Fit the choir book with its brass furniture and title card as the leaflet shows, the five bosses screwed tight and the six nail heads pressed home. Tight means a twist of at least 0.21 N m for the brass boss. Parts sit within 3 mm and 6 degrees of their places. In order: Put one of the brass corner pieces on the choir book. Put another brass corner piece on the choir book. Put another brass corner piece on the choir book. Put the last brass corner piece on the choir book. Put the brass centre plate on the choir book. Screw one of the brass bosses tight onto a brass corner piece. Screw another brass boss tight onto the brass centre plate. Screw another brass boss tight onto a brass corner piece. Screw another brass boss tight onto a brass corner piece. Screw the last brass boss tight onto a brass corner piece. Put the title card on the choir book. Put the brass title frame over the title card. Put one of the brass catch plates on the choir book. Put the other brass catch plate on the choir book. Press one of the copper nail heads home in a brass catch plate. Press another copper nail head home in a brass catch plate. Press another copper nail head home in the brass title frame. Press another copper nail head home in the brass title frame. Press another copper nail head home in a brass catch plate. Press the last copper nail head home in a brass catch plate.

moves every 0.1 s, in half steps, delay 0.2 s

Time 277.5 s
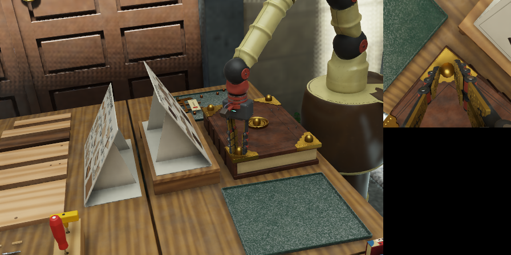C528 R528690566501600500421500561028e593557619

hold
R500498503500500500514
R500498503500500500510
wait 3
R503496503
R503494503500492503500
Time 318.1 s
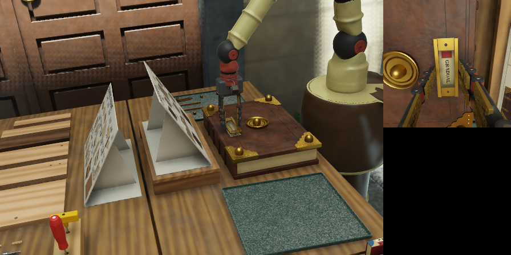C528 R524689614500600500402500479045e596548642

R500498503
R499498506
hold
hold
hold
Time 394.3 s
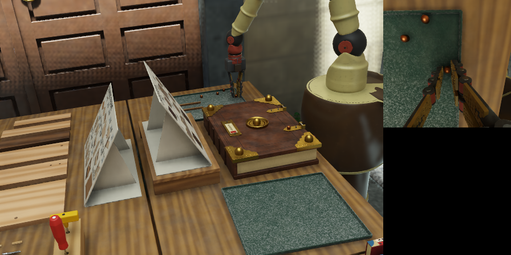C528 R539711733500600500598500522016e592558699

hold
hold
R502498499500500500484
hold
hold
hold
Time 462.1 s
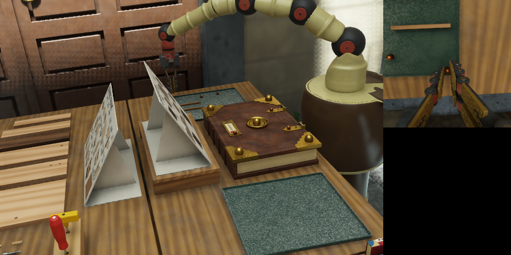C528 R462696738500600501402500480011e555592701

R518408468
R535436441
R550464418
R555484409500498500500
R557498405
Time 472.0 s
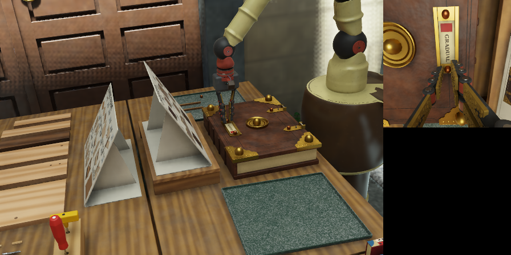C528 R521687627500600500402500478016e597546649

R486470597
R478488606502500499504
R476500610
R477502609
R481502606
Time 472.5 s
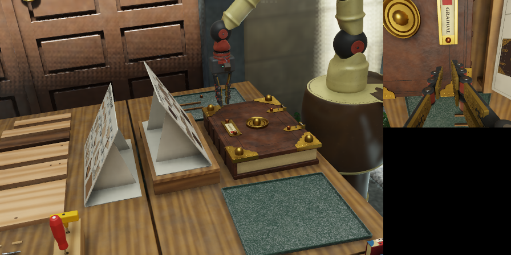C528 R518678646500600500402500478021e599543658

R481500606501500502503
R480500609
R480502612501500502505
R479508610
R478514606503500500506
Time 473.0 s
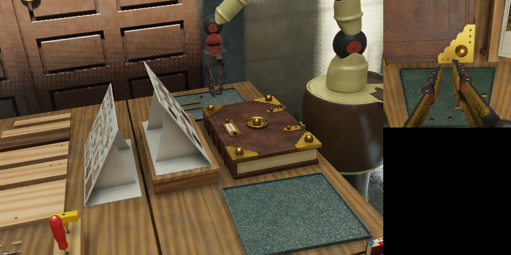C528 R513679674500600500402500478020e595545669

R478516603
R478518600
R477520601
R476522604
R473520607
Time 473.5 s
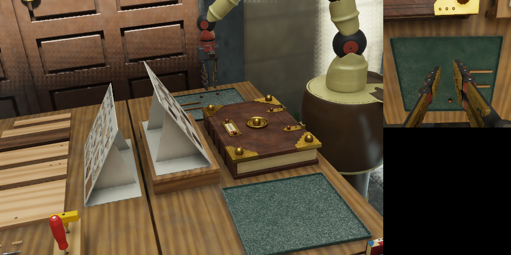C528 R506683700500600500402500478026e587552681

R472520605
R472518605
R475522603
R478532587
R486546565
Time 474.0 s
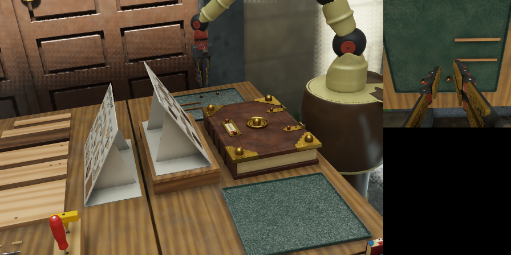C528 R499689728500600500402500478026e578562695

R494550533
R500548510
R503530497
hold
hold
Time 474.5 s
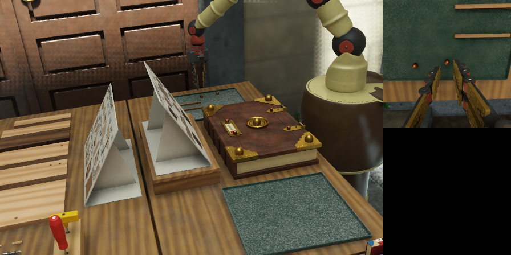C528 R496701739500600500402500478026e573571701

hold
hold
hold
R503496497
R503496495
hold
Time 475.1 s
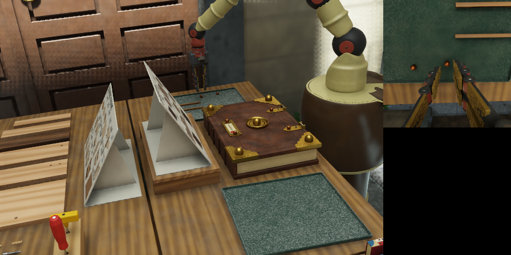C528 R496702739500600501402500478026e573571701

hold
hold
R503512500
R503528500
R503538500
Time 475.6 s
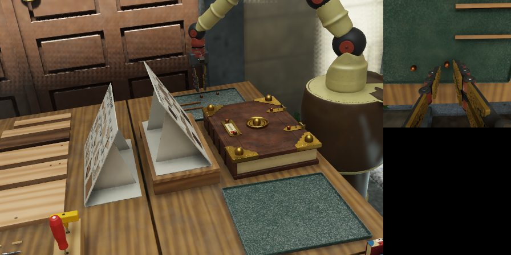C528 R496702739500600501402500478026e573571701

R501530502
R503522500
R504516499
hold
hold
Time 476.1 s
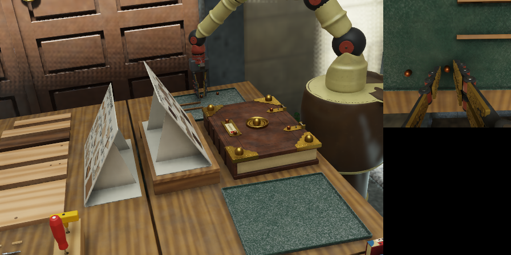C528 R496711739500600501402500478026e570576702

hold
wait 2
R503494497500500500474
hold
hold
R502496499
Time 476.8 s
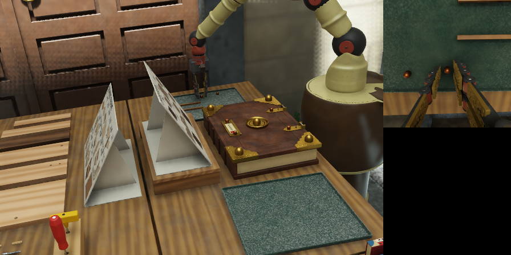C528 R496711739500600501402500478026e570575702

hold
hold
hold
hold
hold
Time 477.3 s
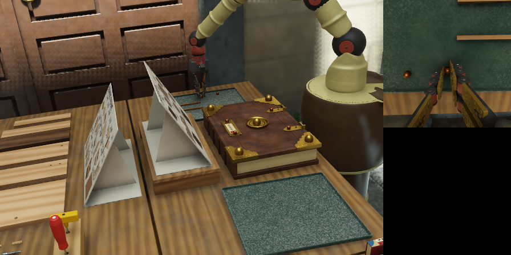C528 R496711739500600501402500478012e570576702

hold
hold
hold
R502470499
R502440499
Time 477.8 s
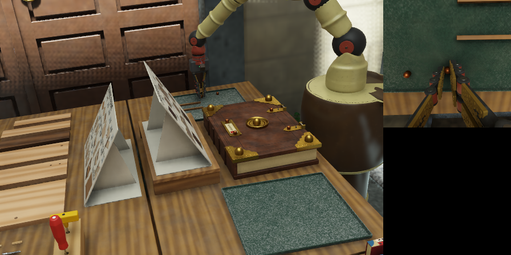C528 R496711739500600501402500478011e570576702

R501408502
R506396501
R504388502
R507392497
R521414472
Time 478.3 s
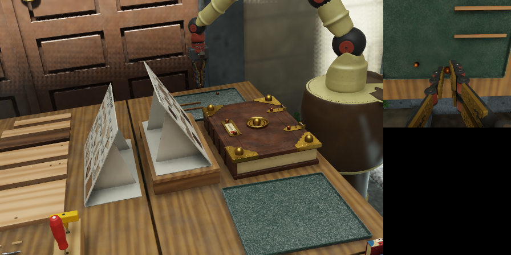C528 R496690739499600501402499478011e577565699

R537442444
R551468420
R558484409
R562496408
R561500410
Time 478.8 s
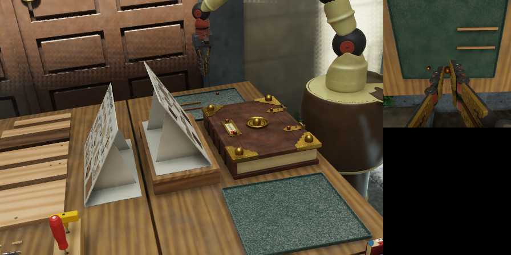C528 R505677725499600501402499478011e588552689

R561500410
R561502410
R561500407
R564498407
R563498410
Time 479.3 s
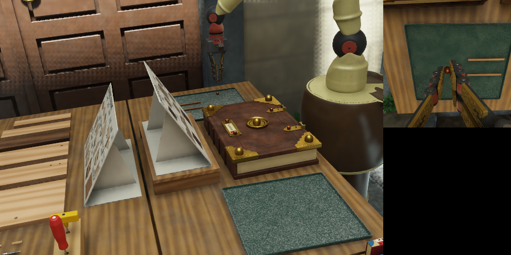C528 R520678702499600501402500478011e600544678

R563500413
R563500413
R563498413
R563498410
R563496410
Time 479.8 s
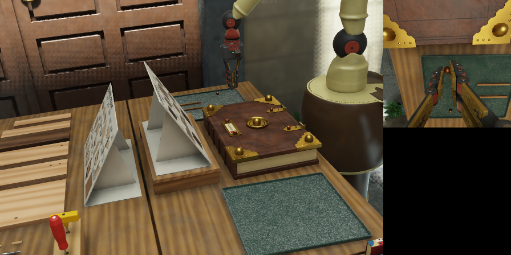C528 R536679679499600501402500478011e612538668

R561496410
R561498410
R563500410
R563500410
R563500410
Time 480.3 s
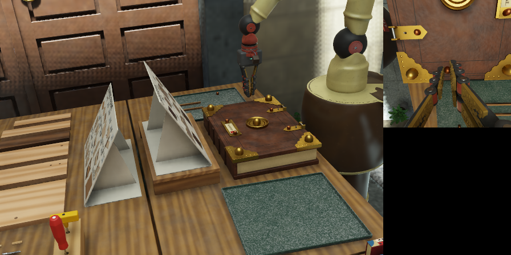C528 R551679656499600502402500478011e625535661

R562498411
R562496411
R560494412
R560496412
R560496412
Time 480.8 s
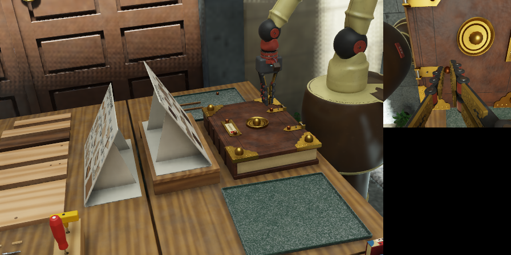C528 R567679633499600502402499478011e634534658

R562498411
R560500412
R555506419
R547514431
R530528455
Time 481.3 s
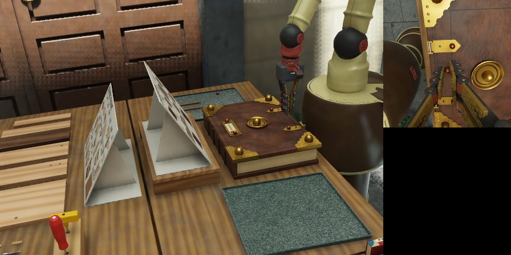C528 R582680611499600502403499478011e637533654

R514538479
R503528495
hold
hold
hold
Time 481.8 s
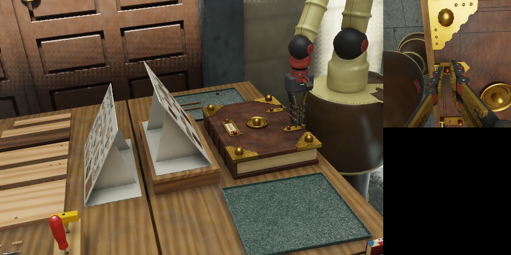C528 R586687605500600501402500478011e633536649

R501498502
hold
hold
R498498504
R498498507
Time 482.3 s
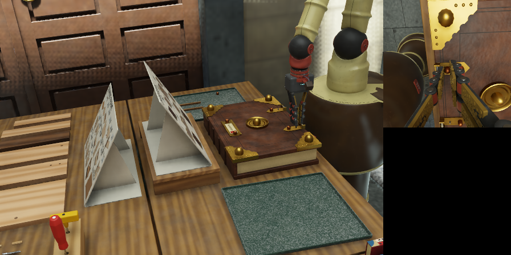C528 R586687605500600501402500478011e633536649

hold
hold
R501498502
hold
hold
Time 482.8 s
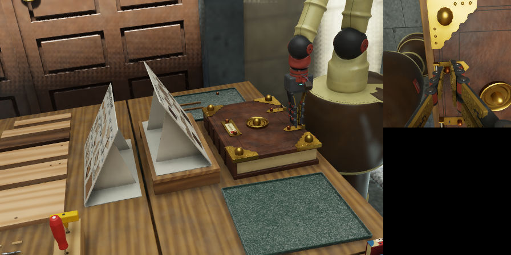C528 R585687605500600501402500478011e633536649

R502498506
R502500509
R502502509
R501502504
hold
hold
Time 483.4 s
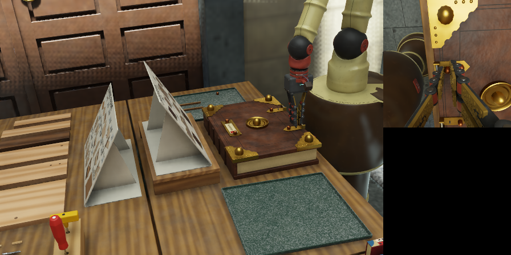C528 R585688606500600501402500478011e633536649

hold
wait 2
R501496504
R502496506
hold
hold
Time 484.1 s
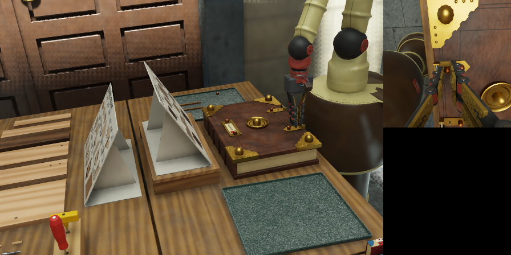C528 R586688606500600501402500478011e633536649

hold
R501498502
R500500500
hold
hold
hold
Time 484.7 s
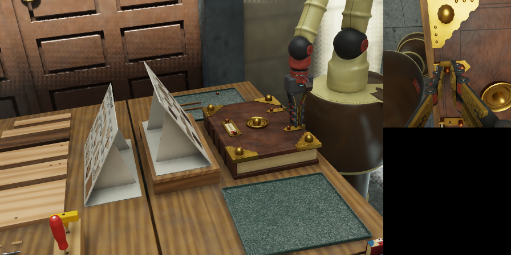C528 R585688606500600501402500478011e633536649

R501498504
R501500504
R501502504
R500502503
R500502503
R500504503
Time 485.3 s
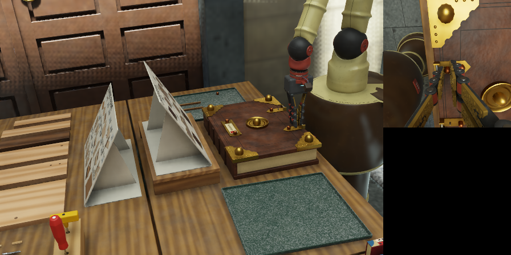C528 R586689606500600501402500478011e632536648

hold
hold
hold
R503500503
R503504503
R501506502
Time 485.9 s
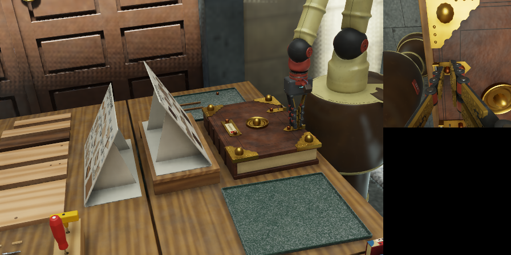C528 R585690606500600501402500478011e631537648

R500506503
R500510503
R501512504
hold
hold
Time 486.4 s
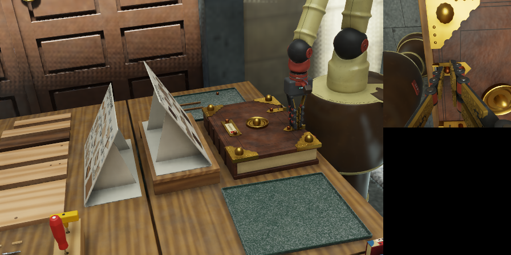C528 R585690606500600501402500478011e631537647

R501508504
R501504504
R501498504
R501496504
hold
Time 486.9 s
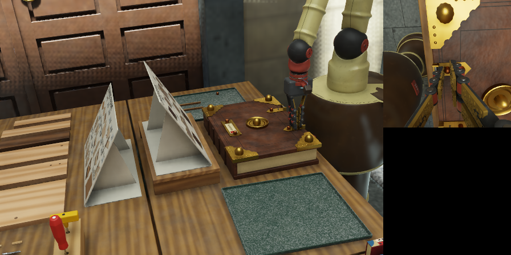C528 R585690606500600501402500478011e631537647

R501494504
hold
hold
R501494504500500500514
R501494504500500500505
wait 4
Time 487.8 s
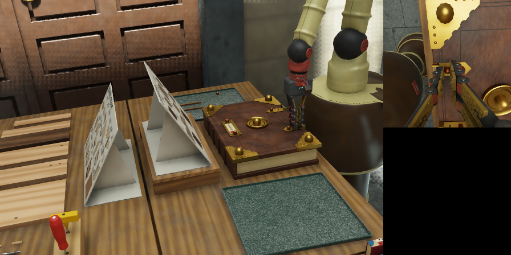C528 R585690606500600500402500478014e631537648

hold
hold
hold
hold
R503490503
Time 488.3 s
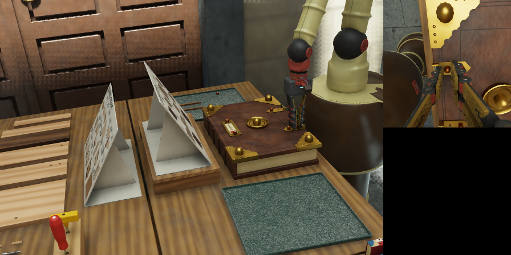C528 R585690606500600501402500478016e631537648

R503480503
R501464502
R498454504
R493448516
R484450534
R471466560
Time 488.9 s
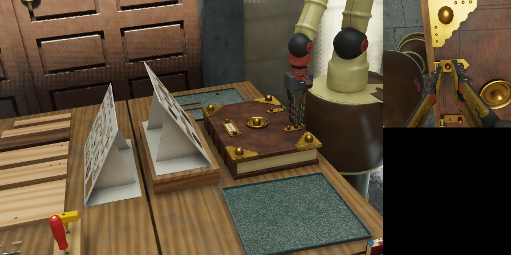C528 R585683606500600500402500478016e637534653

R460484581
R456498595
R453500598501500502505
R452500596
R450498594503500500503
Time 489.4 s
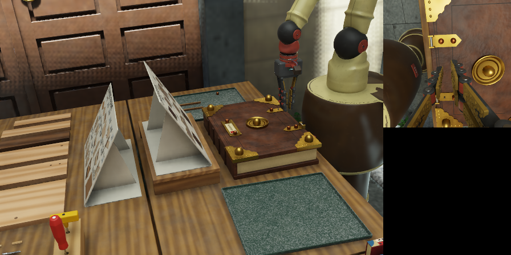C528 R575678626500600499402500478016e639533659

R451498592
R448498591504500502504
R450500594
R450498597503500503503
R449498598
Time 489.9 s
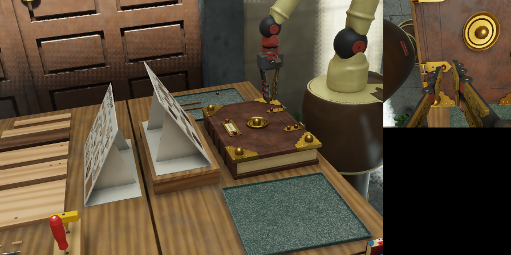C528 R562678649500600499402500478019e634533661

R446498598503500500504
R446500595
R449502593
R452502593
R455500593
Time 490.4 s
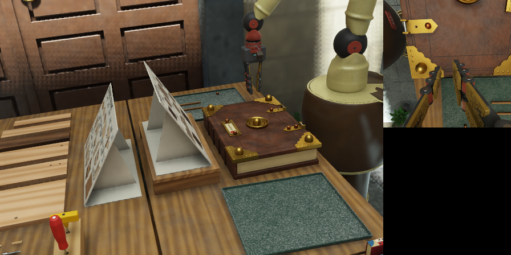C528 R550678671501600499402500478023e623535666

R455500591
R455502591504500502506
R456510592
R458514594
R459520595
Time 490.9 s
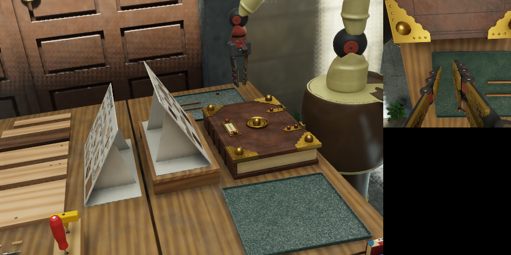C528 R538679694500600500402500478023e611539675

R460520597501500502506
R465520596
R468518593501500502496
R468520591
R465522590
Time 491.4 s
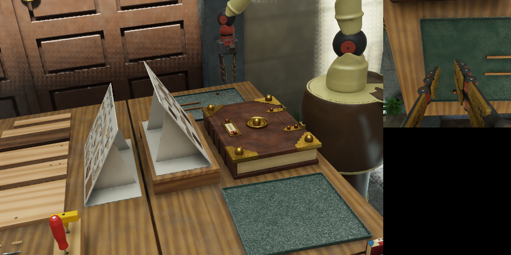C528 R527684721500600499402500478029e599546687

R462526590504500502507
R464530586
R470542571
R476552553
R486554527
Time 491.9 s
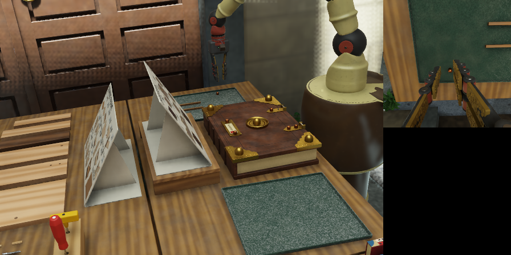C528 R518692742500600500402500478026e588557700

R494546508
R500528497
hold
hold
hold
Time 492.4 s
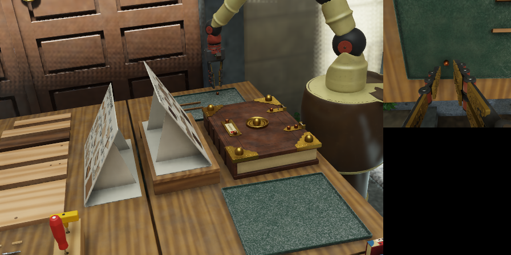C528 R516702746500600500402500478026e584563704

hold
hold
hold
R505496496
R503496495
hold
